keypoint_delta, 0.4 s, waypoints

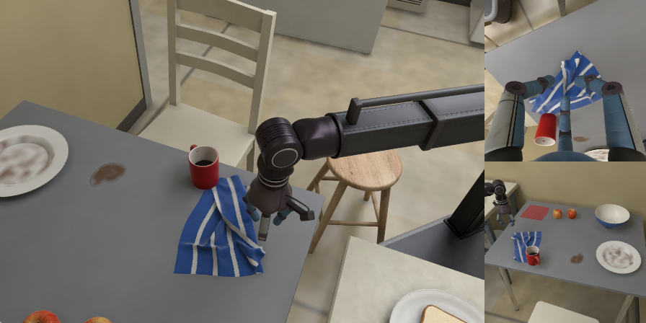R 88 764 524, -1 100 0, -95 0 -32, 36, tips 0 -27 146, 22 13 146, -22 12 146. Camera 897, 4 73 68, 100 -5 0

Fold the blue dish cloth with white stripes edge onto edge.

R500506500505500501496500498t500499501i502501501m498501501
